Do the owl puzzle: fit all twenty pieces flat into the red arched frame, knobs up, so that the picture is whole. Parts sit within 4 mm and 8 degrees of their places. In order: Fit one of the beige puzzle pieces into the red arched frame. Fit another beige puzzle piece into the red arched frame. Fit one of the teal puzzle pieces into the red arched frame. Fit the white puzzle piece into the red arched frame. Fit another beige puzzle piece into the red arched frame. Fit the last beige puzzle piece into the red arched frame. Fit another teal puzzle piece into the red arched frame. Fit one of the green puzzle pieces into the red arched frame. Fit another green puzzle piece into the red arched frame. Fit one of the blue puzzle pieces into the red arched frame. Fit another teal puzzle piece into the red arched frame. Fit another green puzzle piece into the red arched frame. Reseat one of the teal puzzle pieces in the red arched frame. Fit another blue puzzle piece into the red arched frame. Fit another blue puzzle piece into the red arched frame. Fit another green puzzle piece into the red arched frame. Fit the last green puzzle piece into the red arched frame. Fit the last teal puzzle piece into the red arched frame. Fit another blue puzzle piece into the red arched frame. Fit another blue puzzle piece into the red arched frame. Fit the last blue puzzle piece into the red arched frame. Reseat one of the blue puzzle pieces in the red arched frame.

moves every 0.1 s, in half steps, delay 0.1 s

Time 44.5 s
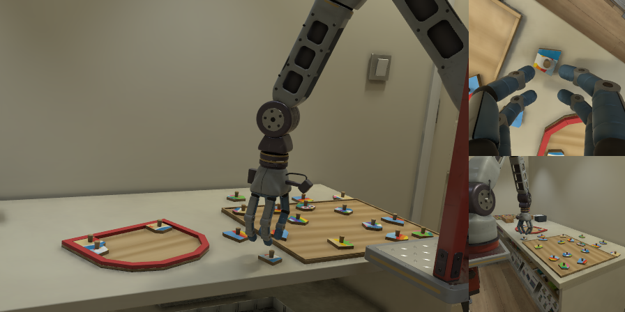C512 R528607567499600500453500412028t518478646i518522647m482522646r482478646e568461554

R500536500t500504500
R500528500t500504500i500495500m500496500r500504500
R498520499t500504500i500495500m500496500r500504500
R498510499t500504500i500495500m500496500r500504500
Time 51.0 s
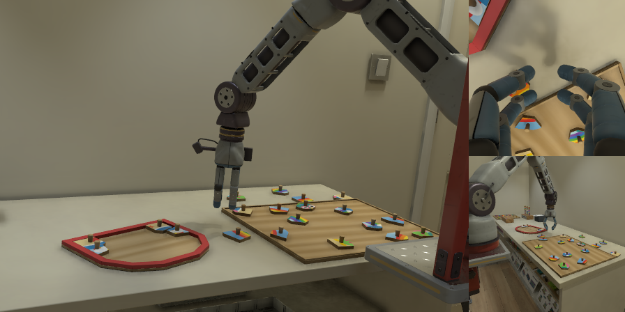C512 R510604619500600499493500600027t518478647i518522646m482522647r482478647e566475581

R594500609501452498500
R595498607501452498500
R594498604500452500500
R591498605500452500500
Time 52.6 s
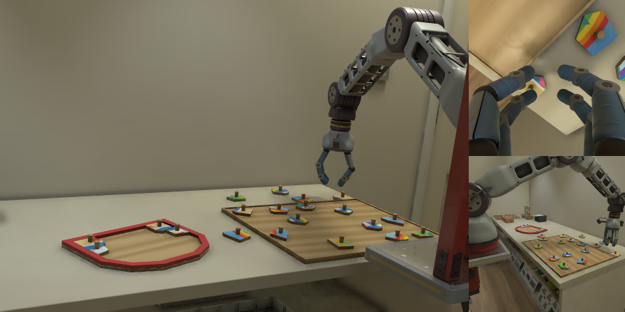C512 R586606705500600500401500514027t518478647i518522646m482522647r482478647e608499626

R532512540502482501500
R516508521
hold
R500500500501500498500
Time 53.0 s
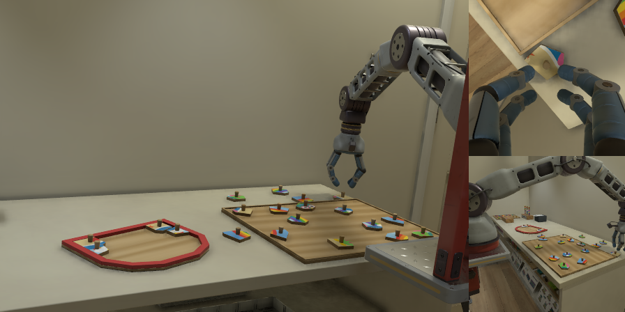C512 R592608712500600500400500503027t518478647i518522646m482522647r482478647e610505629

hold
hold
R496514500t500502500i500499500m500498500r500503500
R494530499t500506500i500495500m500494500r500506500
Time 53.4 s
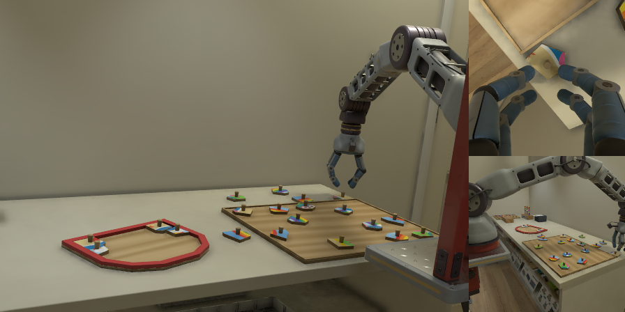C512 R592608712500600500400500503027t518478647i518522646m482522647r482478647e610505629

R497534498
R501524498t500506500i500495500m500494500r500506500
R501518498t500506500i500495500m500494500r500506500
R502512501t500506500i500495500m500494500r500506500
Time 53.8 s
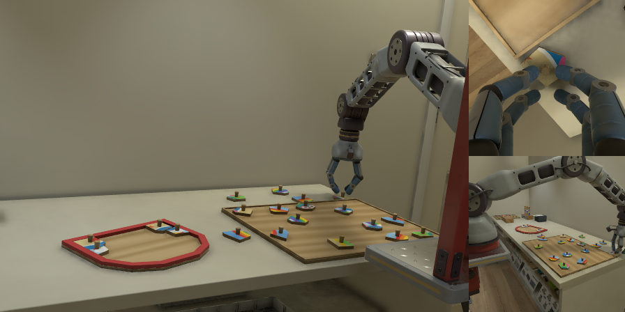C512 R592614712500600500400500503016t518485647i518517646m482516647r482484647e609508630

Rt500506500i500495500m500494500r500506500
Rt500506500i500495500m500494500r500506500
Rt500500499i500500499m500494500r500506500
Rt500503499i500497499m500498499r500502499
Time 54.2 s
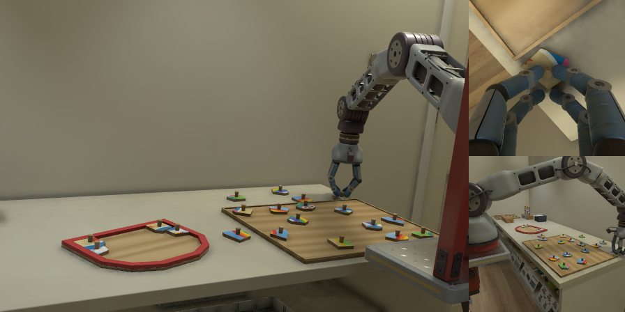C512 R592615712500600500400500503008t518490648i518514647m482509647r482491647e610508630

Rt500506497i500491497m500494497r500506497
Rt500511496i500486495m500489494r500511494
Rt500512495i500483493m500486493r500514493
R500496500
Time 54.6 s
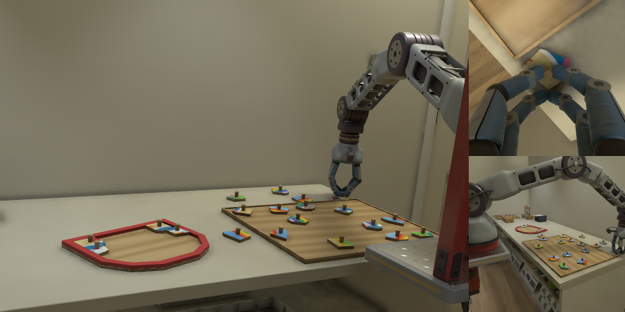C512 R592615712500600500400500503006t518491647i518513647m482506646r482494646e610509630

R499478497i500483493
R494458494
R481450482500494500500
R465456465500488500500
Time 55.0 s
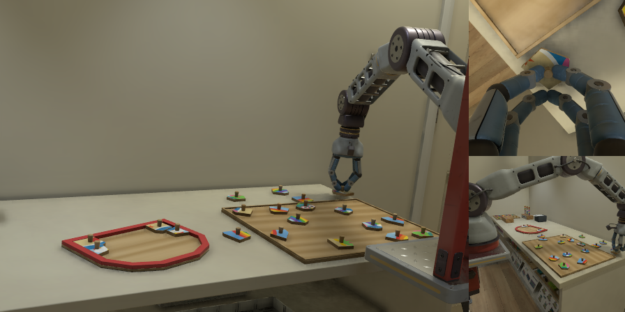C512 R590608710500600500400500501006t518491647i518513647m482506646r482494646e609503628

R444472446500480500500
R428490432500474500500
R413500419498468499500
R407498410498466499500
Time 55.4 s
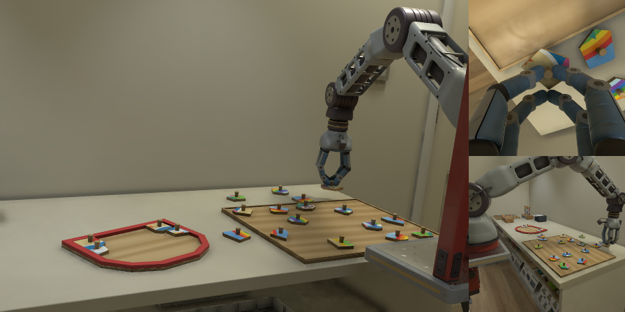C512 R576605697500600501401500483006t518491647i518513647m482506646r482494646e601493621

R405498409499466502500
R407496413499466502500
R406500415500466500500
R402504414500464500500
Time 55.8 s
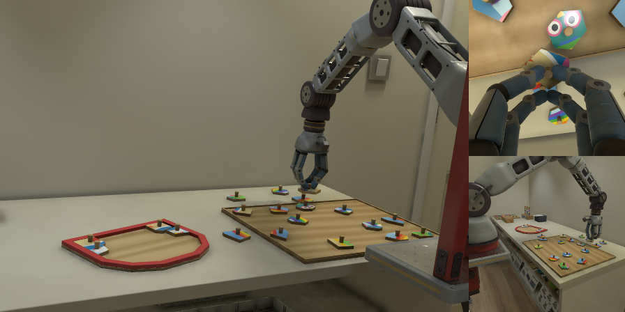C512 R556604679500600501409500460006t518491647i518513647m482506646r482494646e590485611

R403504413498464499500
R403500413497466501500
R402500410499466502500
R402502410499466502500
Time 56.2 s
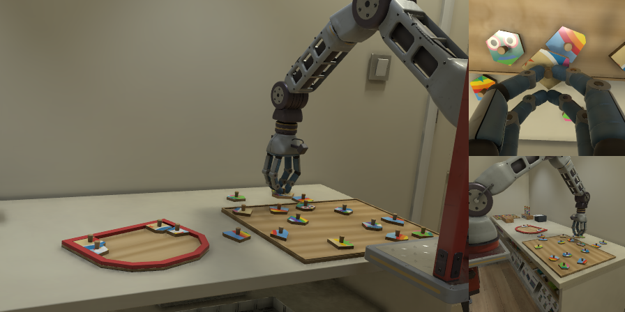C512 R535605660500600500422500438006t518491647i518513647m482506646r482494646e579482602

R402498410500464500500
R401494412500464500500
R398490410500466500500
R399494408499466502500
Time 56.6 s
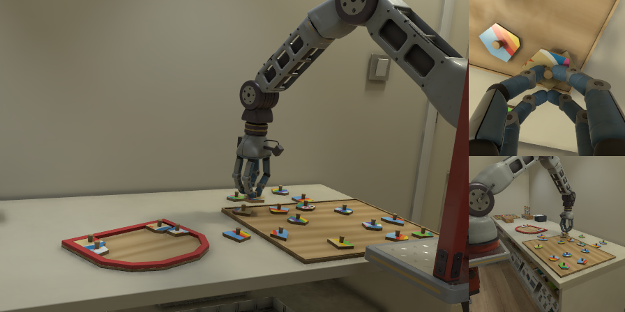C512 R514604642500600501440501420006t518491647i518513647m482506646r482494646e568482591

R402496407499466502500
R403500408498466499500
R404502406498464499500
R408504404499464502500
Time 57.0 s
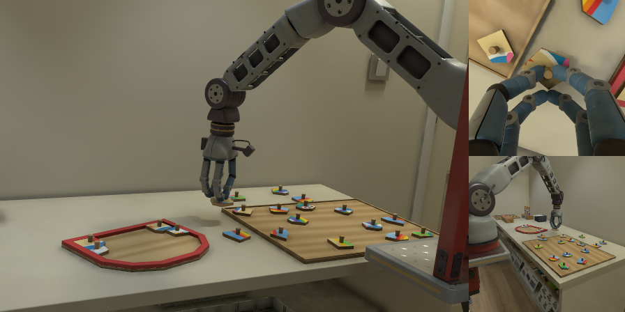C512 R494604622501600500462500407006t518491647i518513647m482506646r482494646e557485580

R406504403499466502500
R405510402500466500500
R400512402500466500500
R401508404499466502500
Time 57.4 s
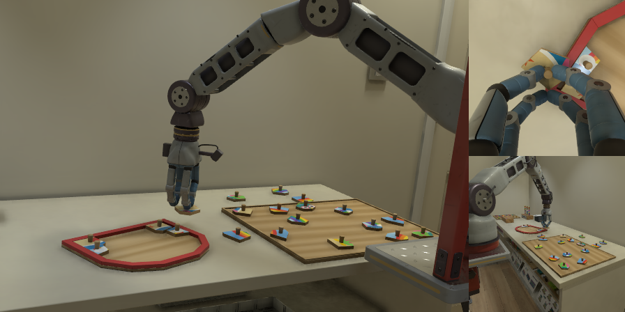C512 R474605601500600500487500401006t518491647i518513647m482506646r482494646e546492569

R408508416499468502500
R423508429499474502500
R443506450499480502500
R463502469499486502500
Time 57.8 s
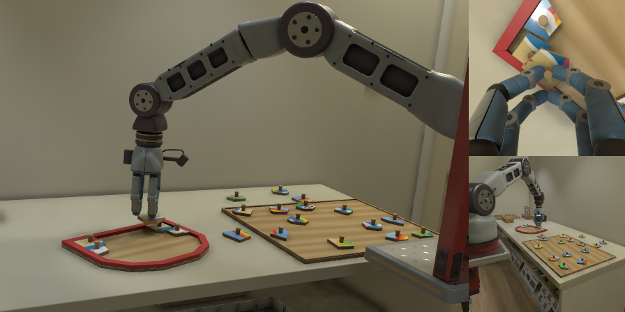C512 R457607586500600500506500400006t518491647i518513647m482506646r482494646e538502561

R482500487
hold
R500502500
hold
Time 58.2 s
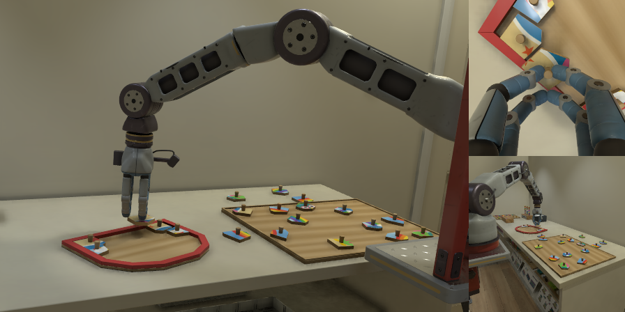C512 R455607585499600500509500400006t518491647i518513647m482506646r482494646e537503561

hold
hold
R501510503
R501522505
R501526505
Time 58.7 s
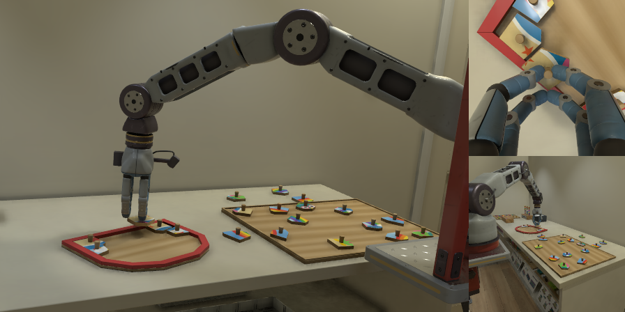C512 R455608585499600500509500400006t518491647i518513647m482506646r482494646e536505561

R501520503
R502516501
R502512501
R503510502
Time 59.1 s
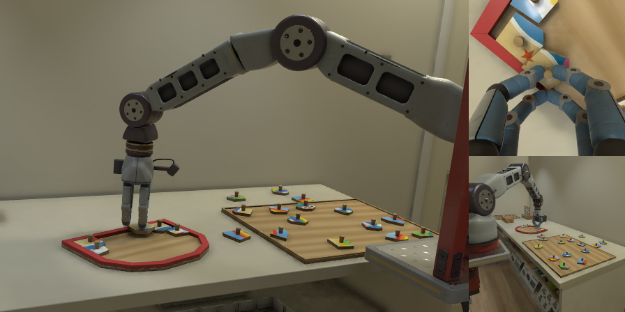C512 R455612586499600500509500400006t518492647i518514647m482506646r482494646e536506561

R508512502
hold
hold
Rt501509497i500482492
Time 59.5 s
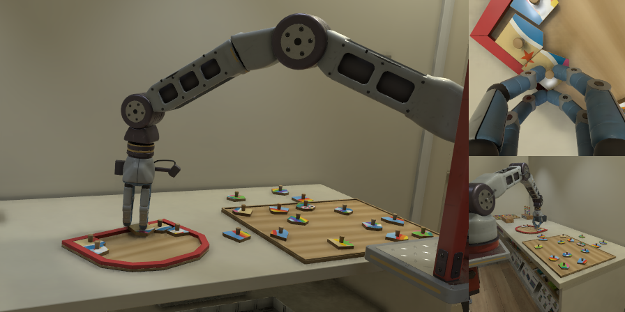C512 R455612586499600500509500400006t518492646i518514647m482505645r482494646e536506561

hold
R503508502
R503500502
R505490503
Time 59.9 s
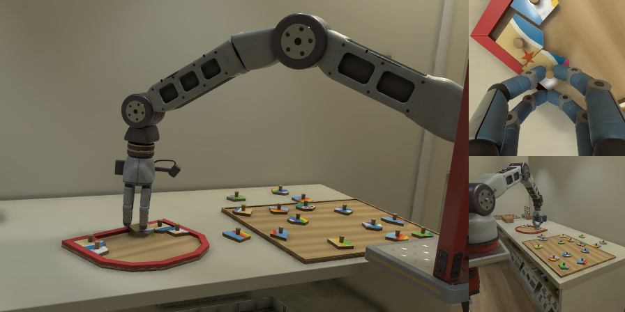C512 R456612586499600500509500400006t518493646i518515647m482505645r482494646e536505561

R502480504
R499472502i500481491m500488494
R498478499
R500486500
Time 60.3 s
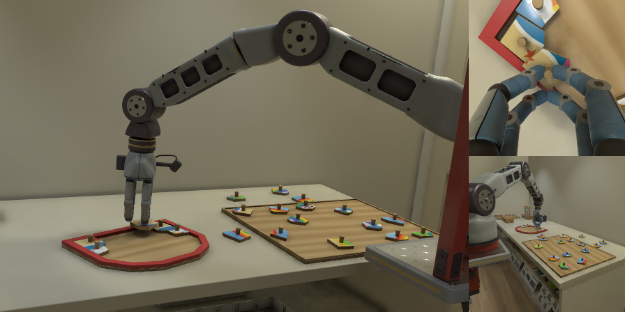C512 R456608586499600500509500400006t519491647i518513647m482505645r482494646e537503561

R500494500t500510495i500483493
hold
hold
hold
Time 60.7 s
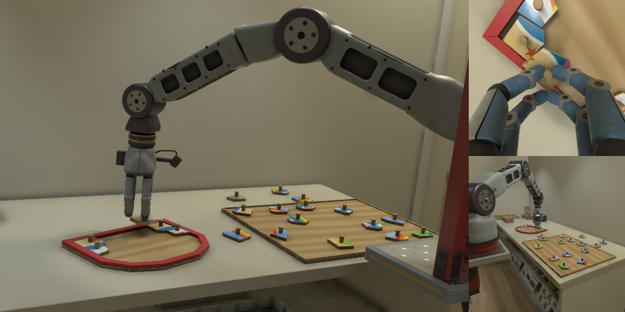C512 R456607586499600500509500400006t519491647i518513646m482505645r482494646e537503561

R500510496504492500500
R500520493508488502500
R500524493507490504500
R499520497503496502500
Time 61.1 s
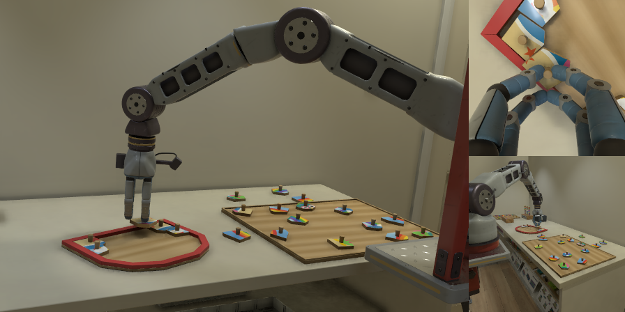C512 R456610585498600503514503401006t519491647i518513646m482505645r482494646e537503560

R500514500
R499512502
R502510504
R504508505
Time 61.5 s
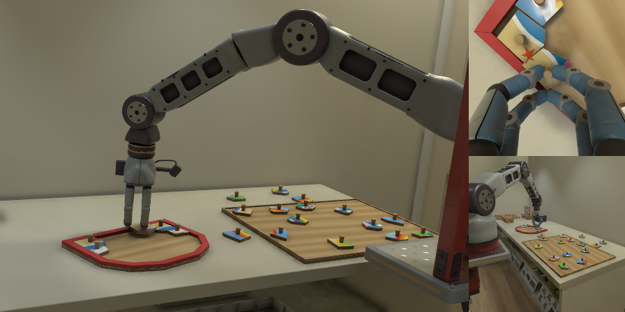C512 R456613585498600504515504401006t519491647i518513646m482505645r482494646e536504560

hold
hold
R500500500
Rt499509496i501485494m500490495r500510495
Rt499506497i500491496m500494497r500506497
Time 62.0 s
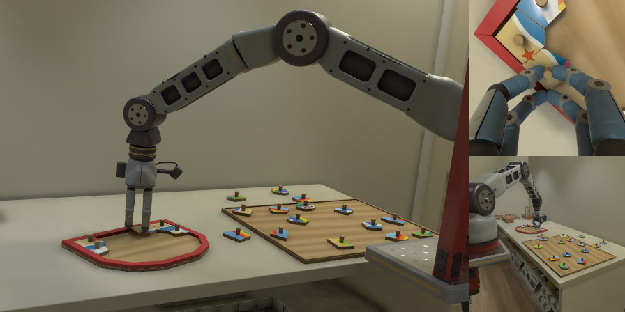C512 R456613586498600504515504401006t519491647i518513646m482505645r482494646e536504560

R500502500t500502499i500497499m500498499r500502499
R500504500t501500500i500501500m500499500r500499500
Rt501499500m500501500
Rt500499500
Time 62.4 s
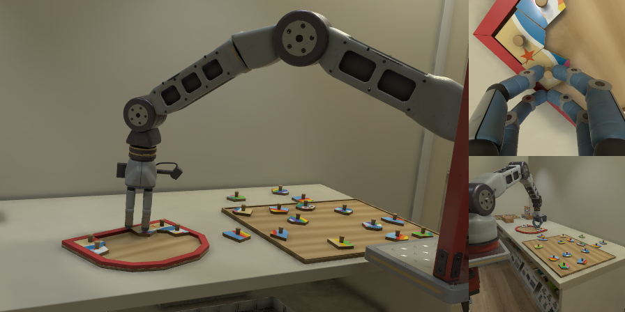C512 R456614586498600504515504401008t519490647i518514647m482507646r482493646e536504560

Ri500501500m500501500r500499500
R503498499t500497500i500503500m500503500r500497500
R501484498t500493499i500507500m500507500r500492500
R503468499t500491499i500511499m500511500r500489500
R516456512t499492500i500509500m500512501r500489501
